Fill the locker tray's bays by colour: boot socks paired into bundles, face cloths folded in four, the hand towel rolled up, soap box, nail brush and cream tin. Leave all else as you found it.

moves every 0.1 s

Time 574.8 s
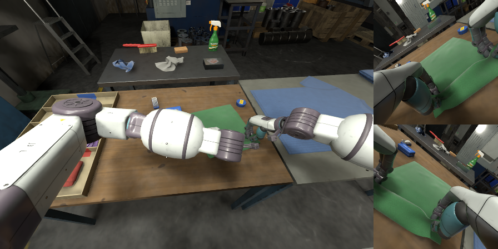C550 R579645349500600499467501594000t522549652i530569654m506568654e668557248 L529645333500600500519500402003t522454653i529431654m506431653e420580320 E494550

R501498499499500500500 L499498500499500500500
R501495499497501499500 L499495499497500499500m500507497
R502492499494501499500t503524490 L500492499494500499500
R501491499492501498500 L500491498492500498500
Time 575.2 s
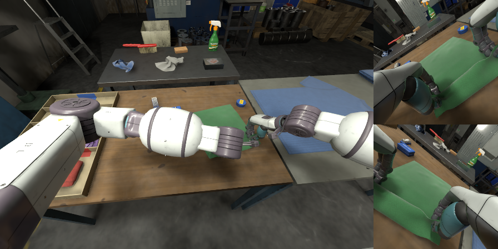C550 R580643349501600495468505595000t521549652i529569654m505568654e668557249 L529643333501600496519496402002t523454653i530432654m506432653e419580320 E494550

R502492499491500498500 L500491499491500497500
R500493498490500497500e497503511 L500493499490500497500
R500494498489500497500 L499494500489500497500
R500494498489500497500 L499495500489500497500
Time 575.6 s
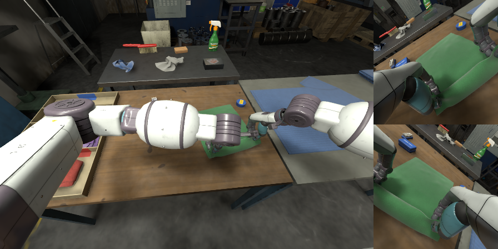C550 R580640347504598482468518593000t521548652i529569654m505567654e667558253 L529640332505598482519482404002t523455653i530432654m505432653e416580319 E494550

R501496498488500497500 L500496500489500497500e492500498
R501496499488500496500 L501497499489500497500e494500499
R501497499490500497500 L500497499490501497500t501472489
R500499499493500498500 L500499499492500498500
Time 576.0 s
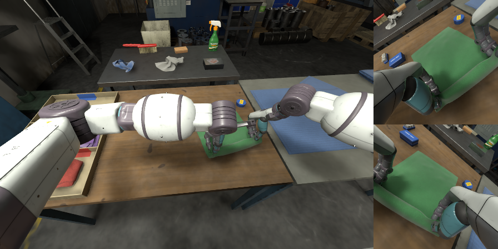C551 R580638346508594467469533589000t521548652i529569654m505567654e664562259 L530639331508594468517467407002t523455653i530432654m505433652e414580318 E494550

R501499499496500498500 L499499500496500499500
R500500500498500499500 L500500499m501506498
hold
hold
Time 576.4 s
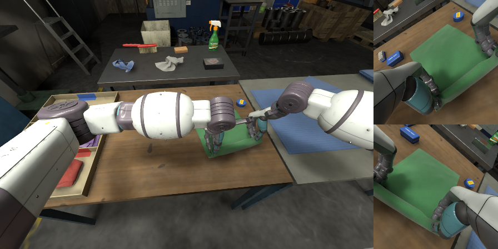C550 R581638346509593464470537588000t521548652i529569654m505567654e663564260 L530639330509593464517463409002t523455653i530432654m506433653e414580318 E494550

Li499519493
R500500500499500500500 L500500500498500499500
R500500501497500499500 L500500501496500499500
R500501503493500498500 L500501502493500498500t501471488i497518492m500506497
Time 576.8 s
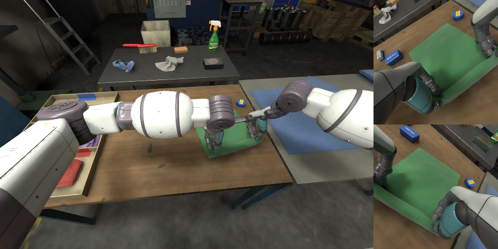C550 R581638346510592461470540587000t521548652i529569654m505567654e663564261 L530638331510592461517460410002t524456653i532434655m506433653e413581318 E494550

R499502505490500497500 L500502504490500497500
R499503506488500496500 L499503505488500497500m500506497
R498503505488500496500 L499503505487500497500
R499503505487499496500 L500503504487500496500
